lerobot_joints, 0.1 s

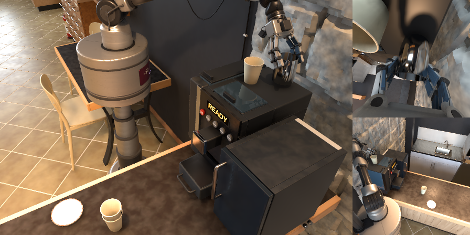R joints -1 62 41 -42 57 73, 787 -132 519, 39 -56 -73, 82 58 0, 75. Torso joints 406. Camera 630 -1165 1027, -20 75 -63, 97 25 -1
{"j1.pos": -0.9, "j2.pos": 61.8, "j3.pos": 41.0, "j4.pos": -42.0, "j5.pos": 57.5, "j6.pos": 72.7, "grip.pos": 62, "t1.pos": 405.7}

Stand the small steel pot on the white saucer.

{"j1.pos": -0.6, "j2.pos": 59.2, "j3.pos": 41.8, "j4.pos": -40.8, "j5.pos": 57.6, "j6.pos": 69.7, "grip.pos": 56, "t1.pos": 405.8}
